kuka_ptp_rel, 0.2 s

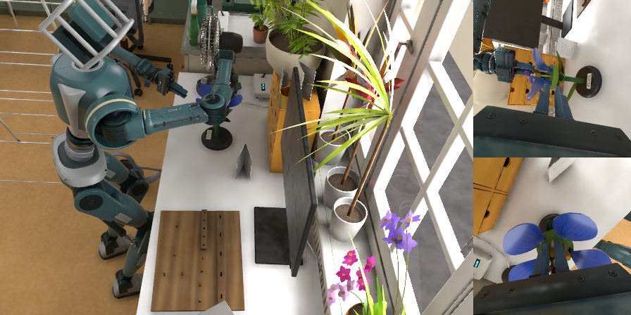R joints 92 13 -91 74 -88 90 129, 522 -29 966, 0 1 -100, -93 -37 0, 11. L joints 27 70 -58 130 -139 5 -73, 401 109 946, 54 -80 -24, -14 20 -97, 11. Torso joints 384. Base. Camera -127 -1315 2111, 35 61 -71, 89 -44 6

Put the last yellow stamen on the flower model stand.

R: PTP_REL {A1 -0.34, A2 -0.06, A3 -0.17, A4 -0.15, A5 -0.23, A6 -0.34, A7 -0.09}
R: GRIP(7.8)
